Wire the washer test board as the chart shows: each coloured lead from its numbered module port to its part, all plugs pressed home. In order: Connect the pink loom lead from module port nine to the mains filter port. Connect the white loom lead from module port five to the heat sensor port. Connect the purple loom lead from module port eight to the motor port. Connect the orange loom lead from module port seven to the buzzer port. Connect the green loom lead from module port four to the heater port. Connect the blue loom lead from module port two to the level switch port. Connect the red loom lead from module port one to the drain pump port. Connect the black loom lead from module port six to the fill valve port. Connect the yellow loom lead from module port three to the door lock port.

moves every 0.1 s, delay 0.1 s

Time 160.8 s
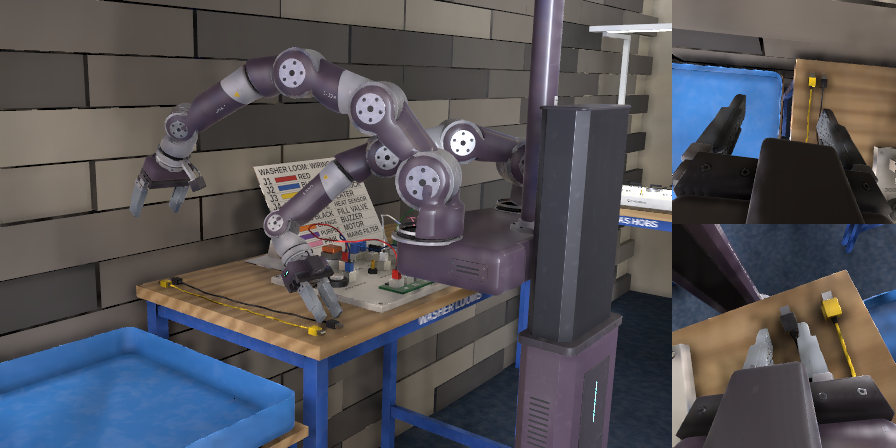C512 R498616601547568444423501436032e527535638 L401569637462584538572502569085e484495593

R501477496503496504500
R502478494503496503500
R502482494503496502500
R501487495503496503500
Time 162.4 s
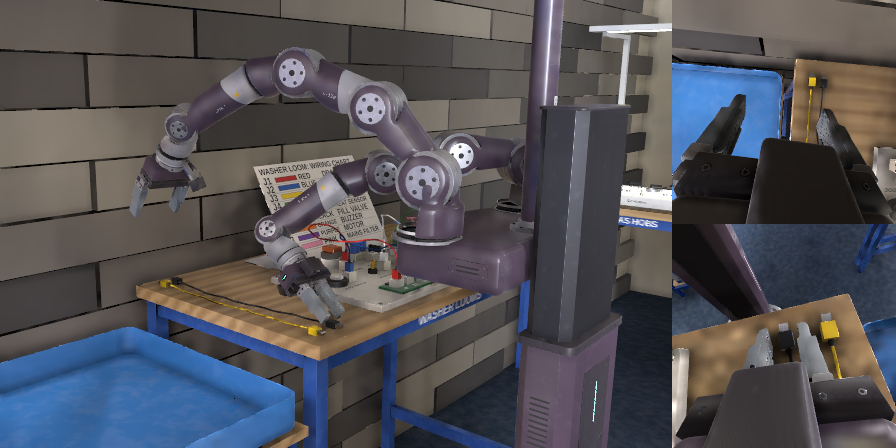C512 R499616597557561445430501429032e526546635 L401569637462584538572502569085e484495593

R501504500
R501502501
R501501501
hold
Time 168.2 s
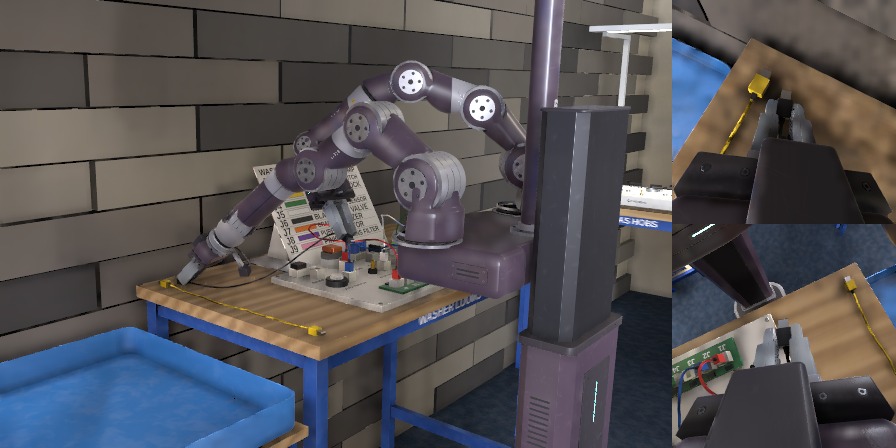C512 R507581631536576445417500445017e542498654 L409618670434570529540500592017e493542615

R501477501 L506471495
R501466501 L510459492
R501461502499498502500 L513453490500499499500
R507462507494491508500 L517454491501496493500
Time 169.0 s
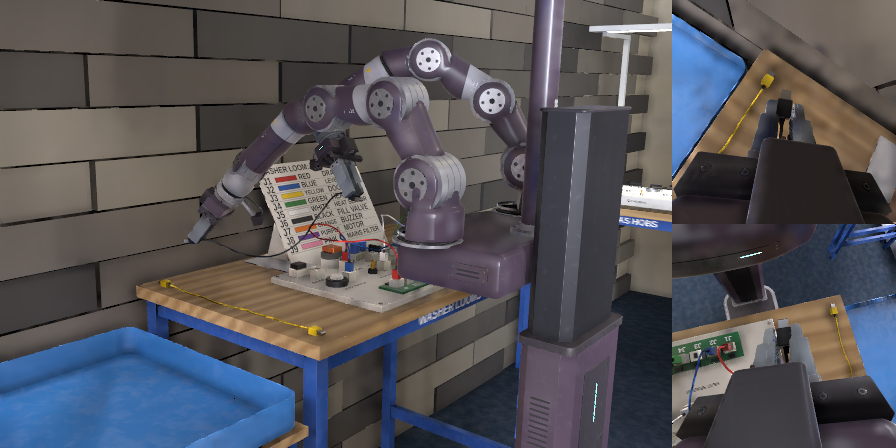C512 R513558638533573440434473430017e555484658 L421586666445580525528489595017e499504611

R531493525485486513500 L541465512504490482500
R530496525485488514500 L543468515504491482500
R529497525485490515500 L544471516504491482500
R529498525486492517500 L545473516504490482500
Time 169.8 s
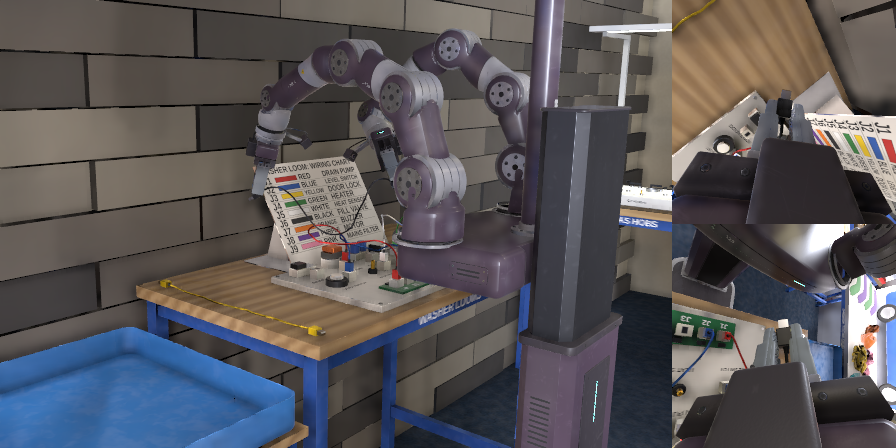C512 R537555658518560422479425438017e571480670 L456563677479595525491473596017e510489611

R527500525499500526500 L547489527509490486500
R527501526503501527500 L546494526509490485500
R526502528507501527500 L547498525508490484500
R527502528512501526500 L548497527507490483500
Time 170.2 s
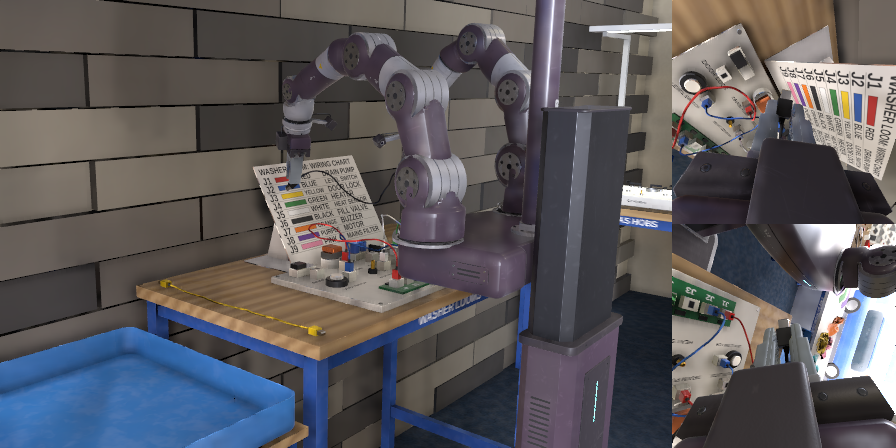C512 R550555671489561422513423438017e587475672 L479559689496594535467466588017e517486613

R527502528515501525500 L548496529506490482500
R526504528518500523500 L549495529506490482500
R525509527520498521500 L549495528505491482500
R523518524520495518500 L549499528504491481500
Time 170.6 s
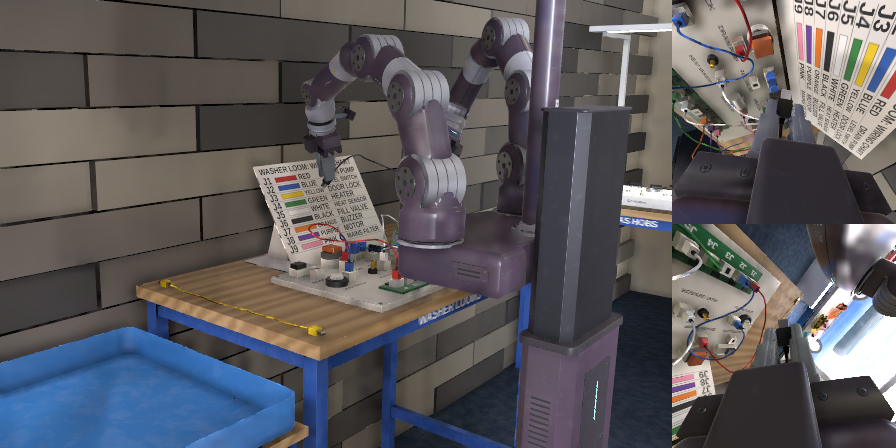C512 R560556682467568435535445424017e596473668 L497558700512590542448470580017e520487616

R520526521518492514500 L547505526504492480500
R514533516516488512500 L541515523503493480500
R509538510516484512500 L533525518502494479500
R505540504516479511500 L522536512503494480500
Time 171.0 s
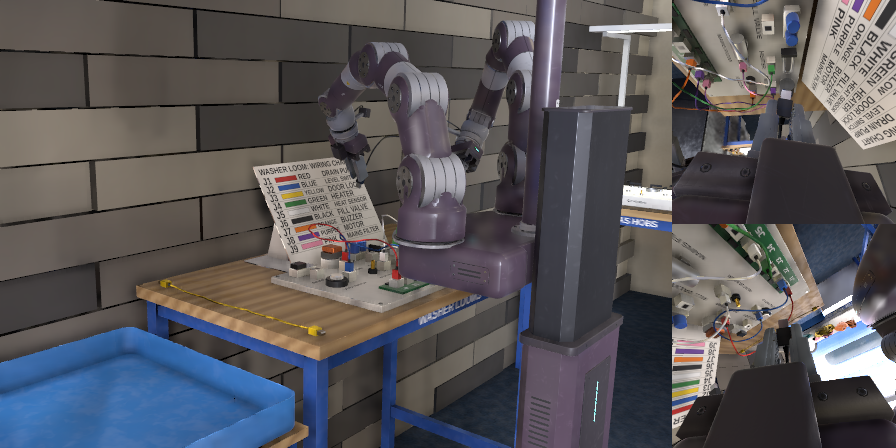C512 R569566691456574450554477419017e601476671 L518561711531583547432484572017e523491623

R503540500514478509500 L513544506504493482500
R502540499509486505500 L506549501503494489500
R501538499 L502550498
R501535499502500500500 L501546497
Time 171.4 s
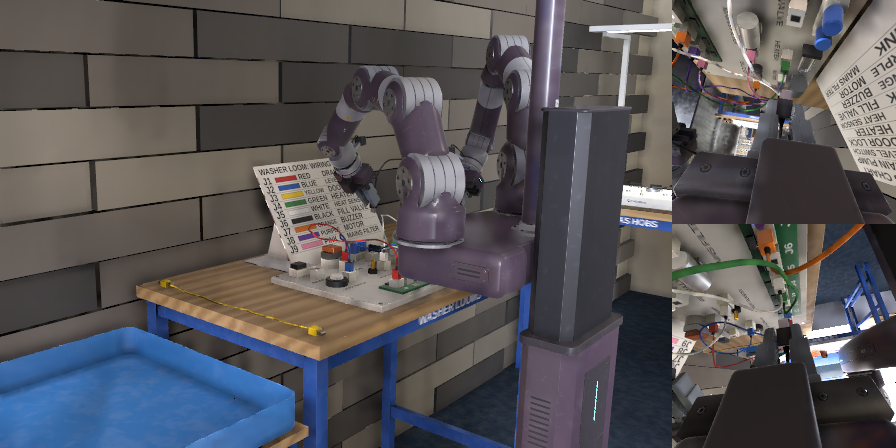C512 R570586692459577452576500435017e599486683 L525582715546572553424500565017e520506630

R501532499 L500541498
R500526499 L499534498
R499520499 L499526499
R499511499 L500515498
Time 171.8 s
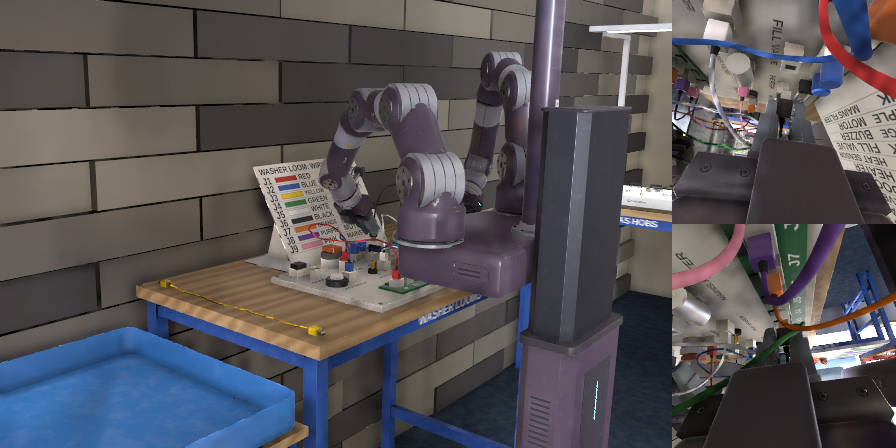C512 R570598693459578452576500435017e599492689 L525597715545572553424500565017e518514633

hold
hold
hold
hold
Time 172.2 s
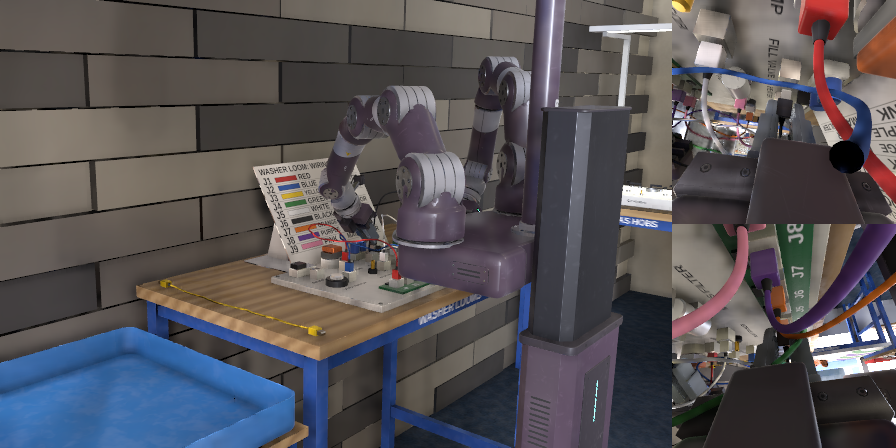C512 R570601693459578453576500435017e598494690 L525601715545572553424500565017e518517633

hold
R499500498 L499499498
hold
hold
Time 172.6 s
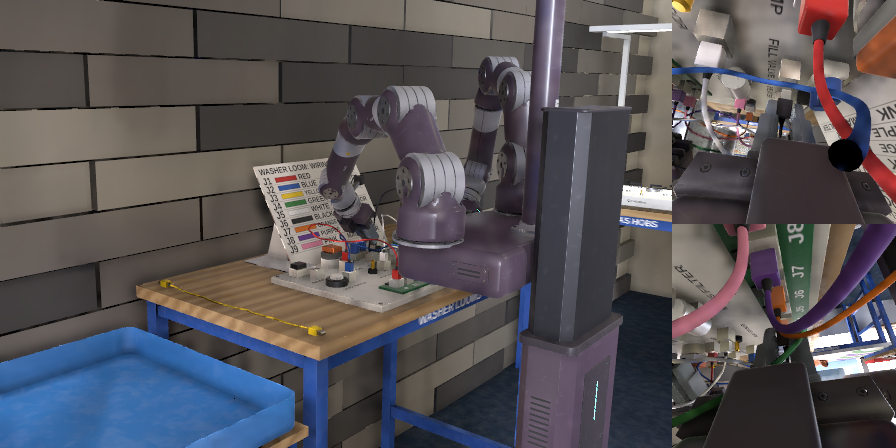C512 R570602693459578453576500435017e598494690 L524602715545572553424500565017e518517633

hold
hold
hold
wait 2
R500503499 L500503499
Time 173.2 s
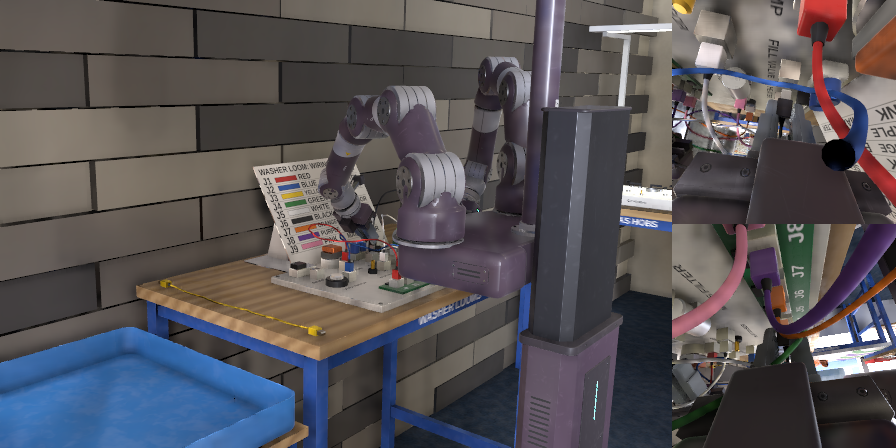C512 R570602692459578453576500435017e598494690 L524601715545572553424500565017e518517633

R500507499 L500507500501501499500
R500510499 L500511500
R500511499 L500512499
R500512499 L500514499
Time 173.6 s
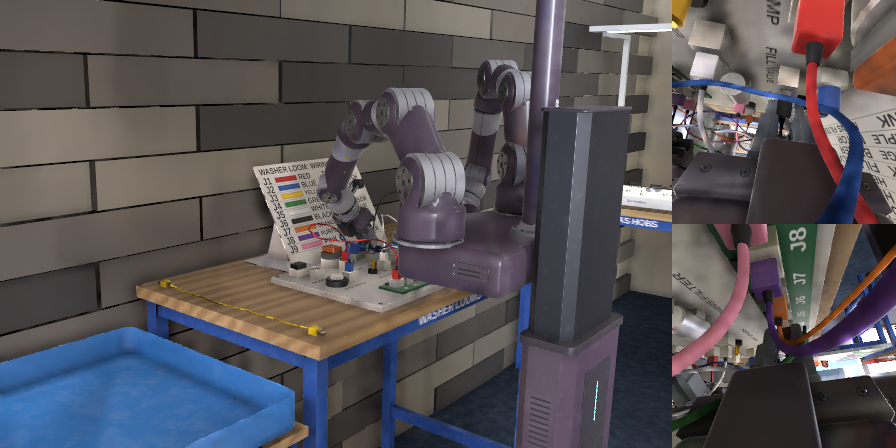C512 R570605693459578453576500435017e598496692 L524604715547571553425500566017e517520634

R500512500 L501515499
R501510500 L501508500
L501507500
L501508500
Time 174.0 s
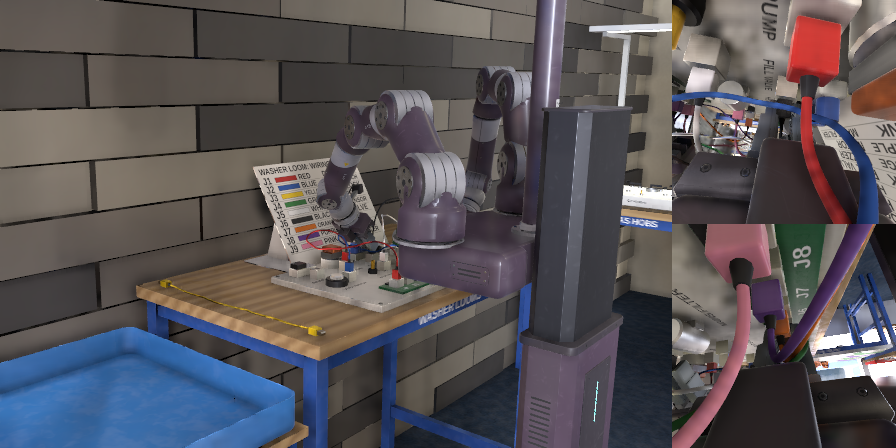C512 R570608692458577452576501435017e598500695 L524607715547570554425500566017e517522635

L501509500
R500504500 L501509500498499501500
hold
L501508500
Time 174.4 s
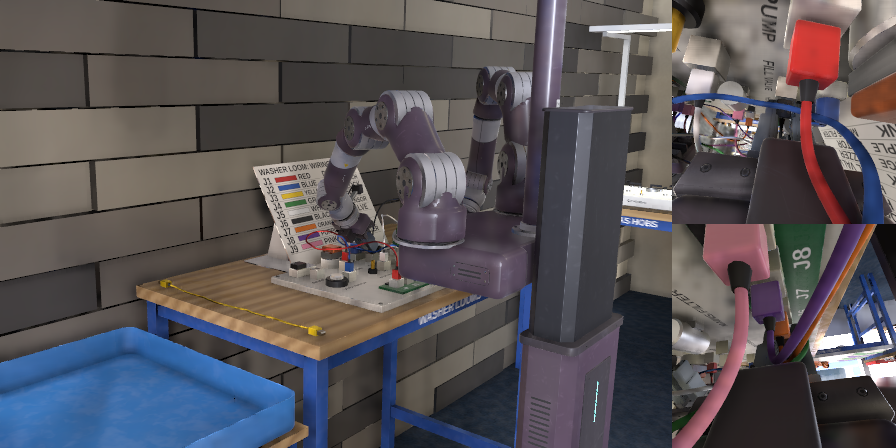C512 R570608692458578453576501435017e598500695 L524607715547570554425500566017e517523635

hold
hold
hold
R501502500 L501505500
R501500500500499499514 L501502500498500501515
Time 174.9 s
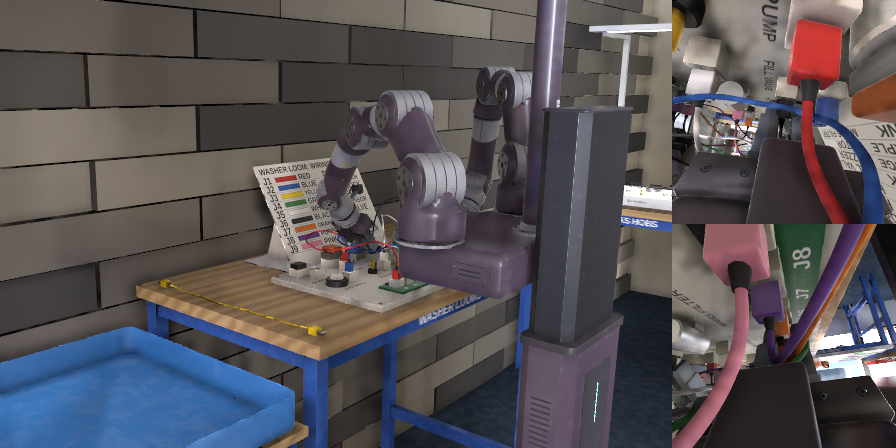C512 R570608692458578453576501435017e598500695 L524607715547570554424500565017e517522635

R501500500500499499509 L501502500498500501509
L502501500
hold
R501496499 L500495496
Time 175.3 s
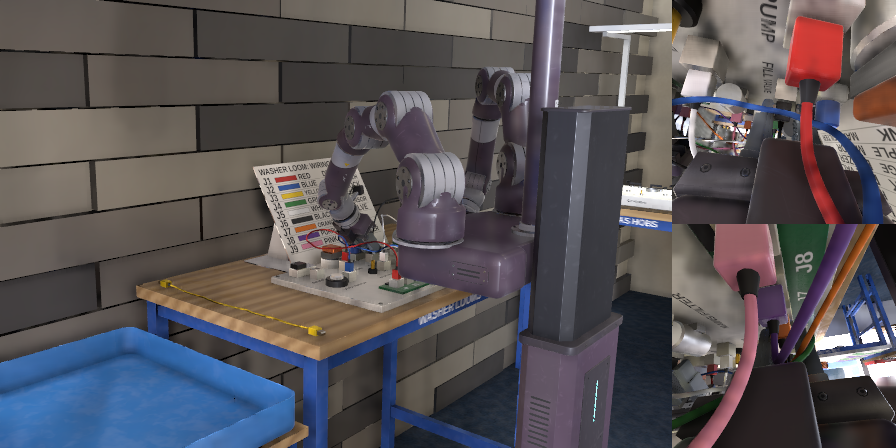C512 R570609693459578452576500435026e597500695 L525608715546571553424501565026e517522635

R506486506 L495484493
R513474514 L492471490
R517462520 L493459492
R519453523500500500506 L495451496500500500506
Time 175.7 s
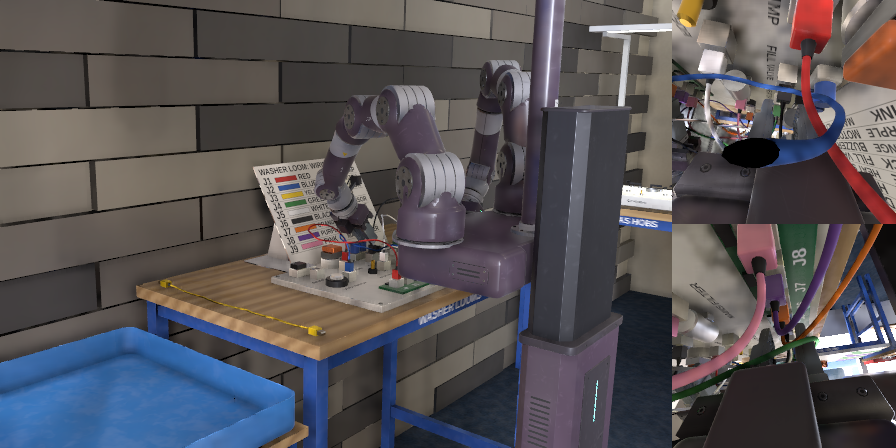C512 R574601697459578452576500435026e600496693 L522599713546571553424500565026e517516633

R518445521 L498446498
R515439517500501498500 L500444497500501501500
R510436509499506493500 L498442496500505508500
R502438498498511487500 L493442494500509515500
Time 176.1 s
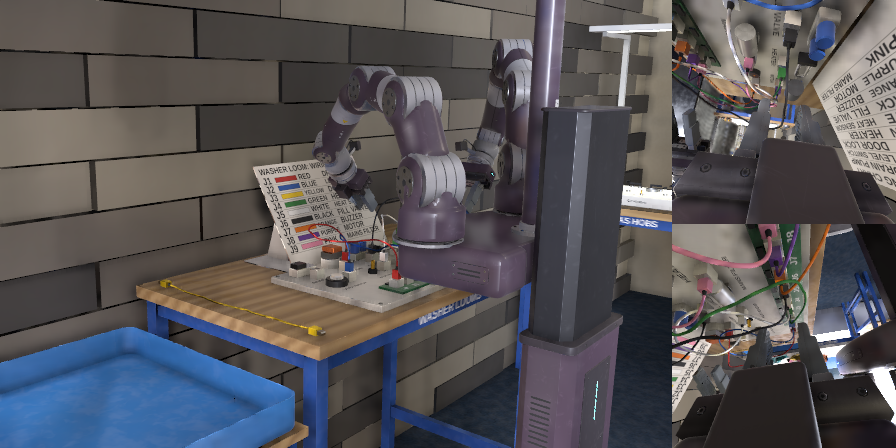C512 R581573707461580455573497431032e604480681 L521573712543573553426496567032e520498625

R487449480498514484500 L483445487501509519500
R472464465499515484500 L473452479502508521500
R464481453499515484500e492477455 L463468471501509521500e503485486
R461495448499515484500 L456482466500510521500
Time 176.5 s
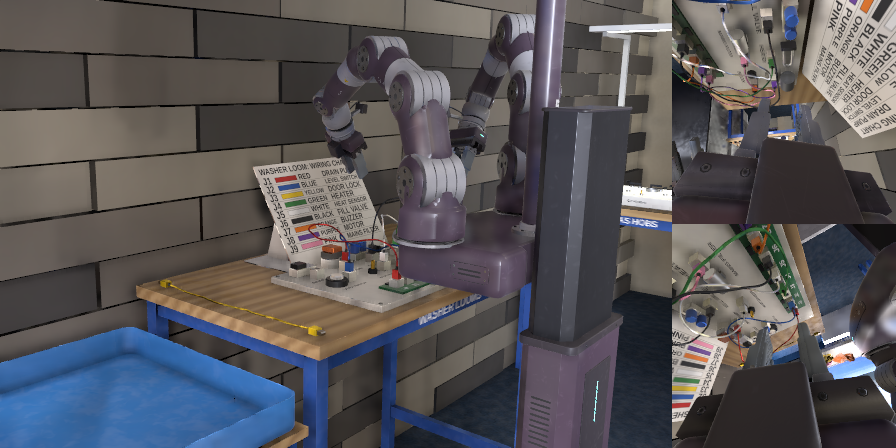C512 R573557697470587461556482419032e601472665 L512554706529581551438476574032e522488618

R462504449499516485500 L453494463499511520500
R463507450499516485500 L452500461498512520500
R463506451498515485500 L452499459497513520500
R463506451498516486500 L451497457496513519500
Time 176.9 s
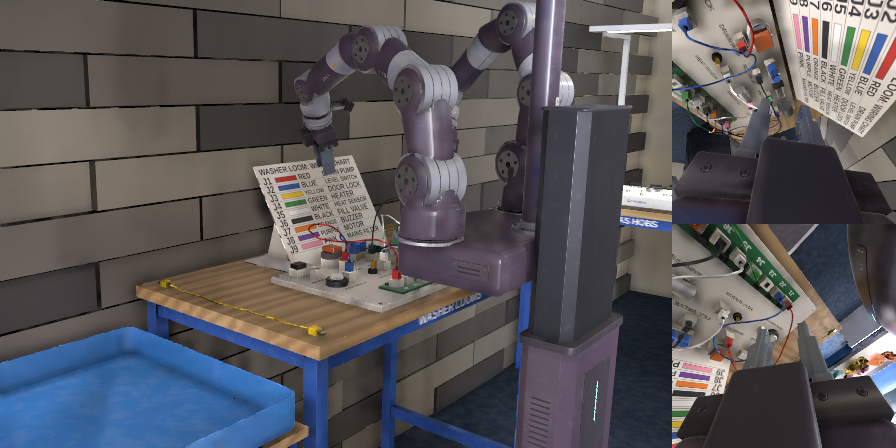C512 R554560673486593465527470409032e599467650 L489552688510588547465459584032e520482606

R463505449499516486500 L451497458495513518500
R462503446499516485500 L450498459494514518500
R461501445499516485500 L450497459494514518500
R461501444498516486500 L449496460494514517500
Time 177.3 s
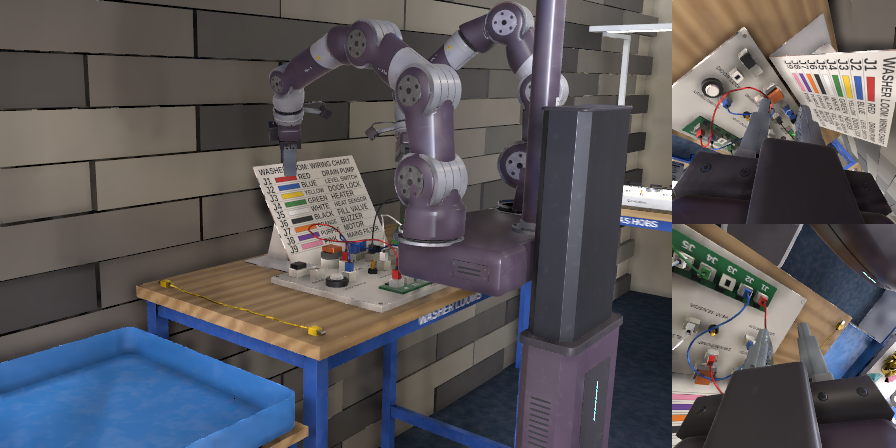C512 R536562651501594467496467406032e589467650 L467551671495591540494459591032e516481600

R461502446498516486500 L450496461493514516500
R460505448498516485500 L451497462493513516500
R461509448498516485500 L452498461493513515500
R463514447498516485500 L452498460493514514540
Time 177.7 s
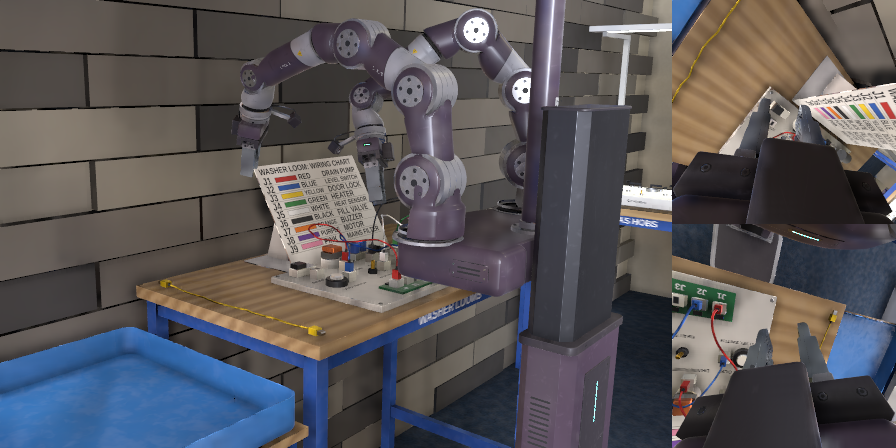C512 R518564628515592464467470410032e568474646 L445550655482592535522469593032e510482596

R465519448498516486500 L452498461494514514540
R467524450498516486500 L453498463494514513540
R469529452498516485500 L453499464494514513515
R471533453499516485500 L452504465495514513500
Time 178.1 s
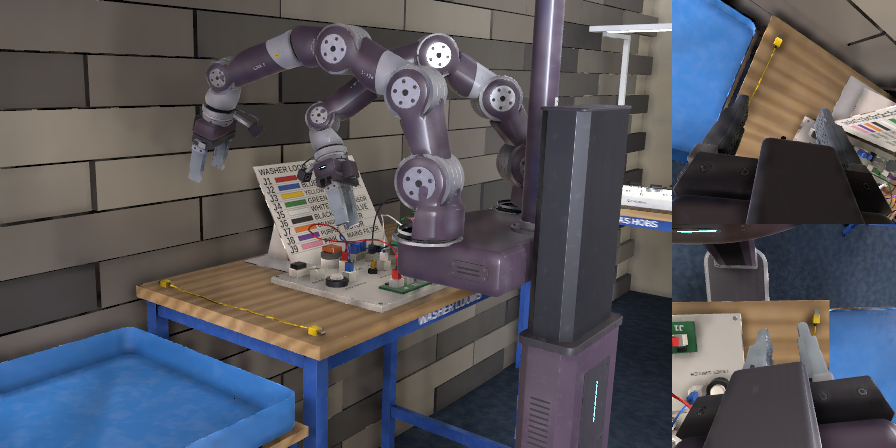C512 R503574607527586458441480422032e547490638 L423549640473591533546483587085e501485592

R474535453499516485500 L453514471496514512500
R477537455498516485500 L458524480497515510500
R484542466498516485500 L470531494497515512500
R492546479499515486500 L482534507498513513500
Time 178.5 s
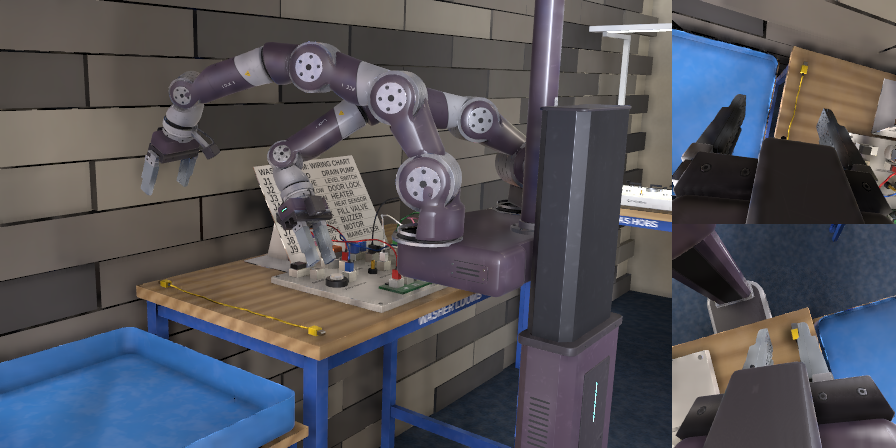C512 R493588591535580451424494435032e534508631 L406557631467588535564493576085e491492590

R498542491499510492500 L491532513499508509500
R500535500 L495525513
R500521502499502500500 L498514508
L500505503
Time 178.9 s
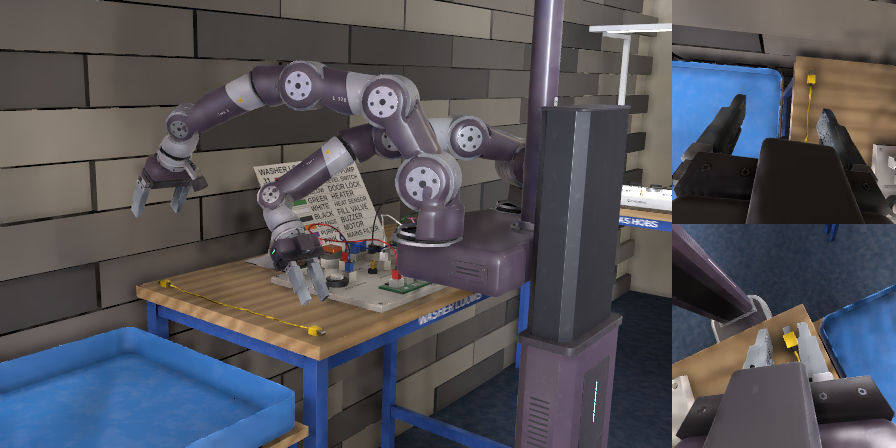C512 R491606588538575446417502444032e528528630 L402571636462585538572501569085e486501592

hold
R502499500500500501500
hold
hold
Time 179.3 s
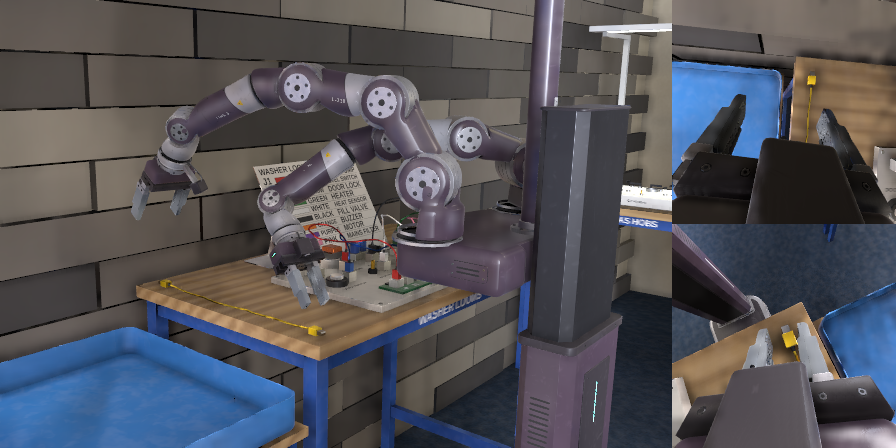C512 R491606588537575445417501445032e528528630 L402571636462584538572501569085e486501592

hold
R503499500 L503498500
R503499501 L504498501
hold
hold
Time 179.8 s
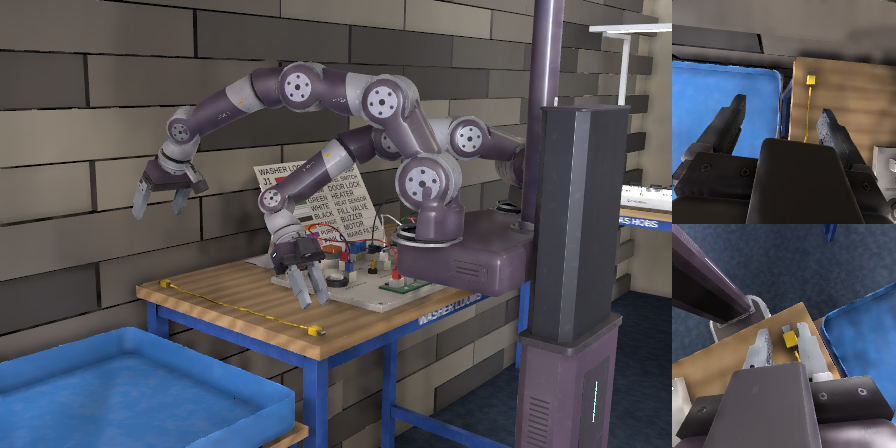C512 R491606588537575445417501445032e528527630 L402571637462584538572501569085e486501593

L501499500
hold
R502503499498500499505
R502511498493501496500
R501516498490502494500
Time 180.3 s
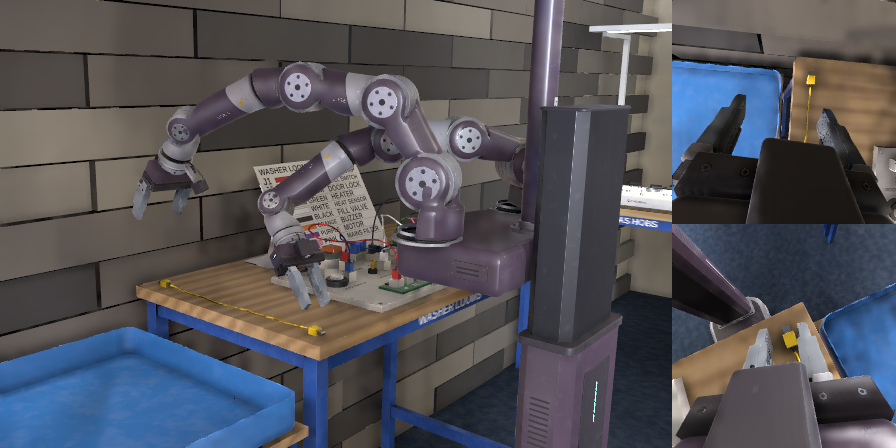C512 R491607587538573443417501445037e528528630 L402571637462584538572501569085e486501593

R500516497489502494497
R501515498492501496500
R503513498496501498500
R503510498
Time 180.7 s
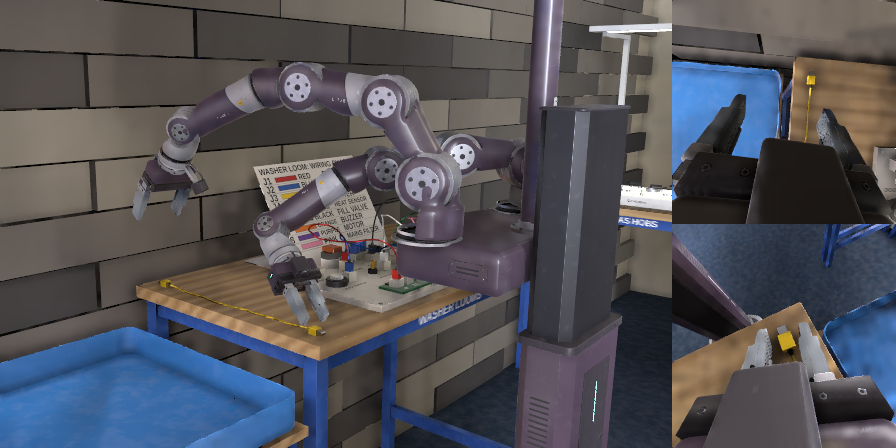C512 R491615586542561434415501447034e526545633 L402571637462584538572501569085e486501593

R502508499
R501505500
R501503501
R501501501
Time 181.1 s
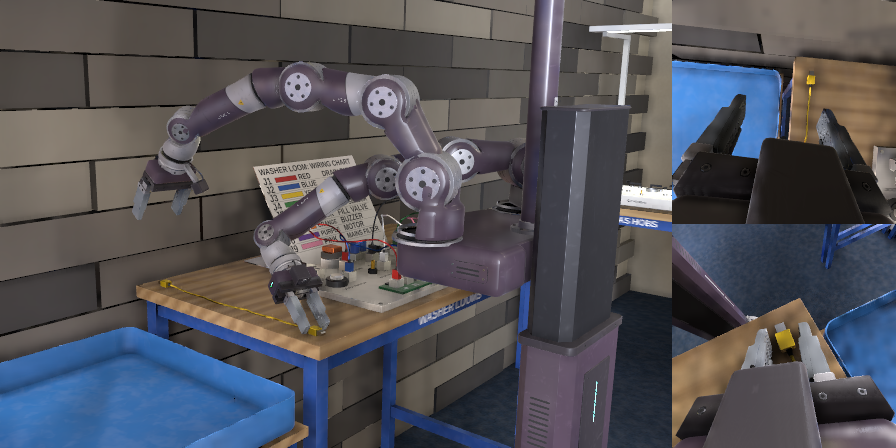C512 R491618586542561433415500447034e526549633 L402571637462584538572501569085e486501593

R502500500
hold
R502499500500500500466
hold
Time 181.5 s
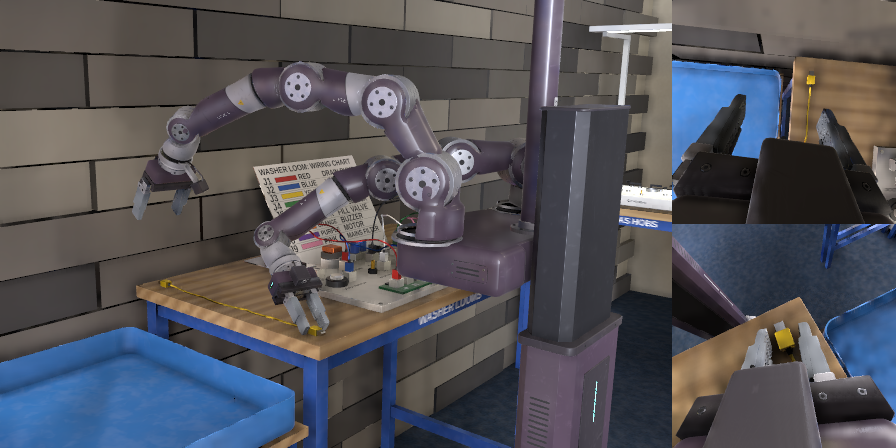C512 R491618586542561433415500447030e526549633 L402571637462584538572501569085e486501593

hold
hold
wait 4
R502498500
hold
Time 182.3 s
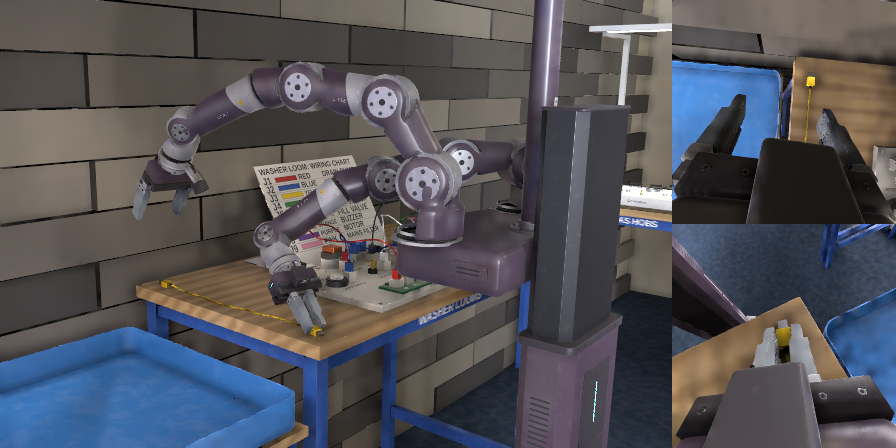C512 R491618586542561433415500447017e526549633 L402571637462584538572501569085e486501593

hold
R502499500
hold
R502497501 L502499500500500501460
R500489503 L501501501500500501460
R498479506500500501500 L499504503500500500460
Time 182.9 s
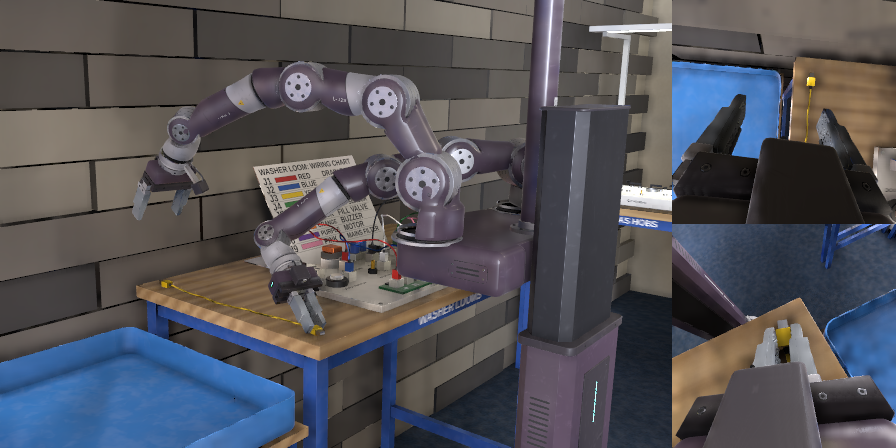C512 R491617586542561433415501447017e526548633 L402571637461584538572502569071e487501592

R496469511501500501500 L498506505500500500476
R494462515502500501500 L499508506
R497461519503500502500 L497509508501498501500
R500462522503501502500 L496513510502496502500
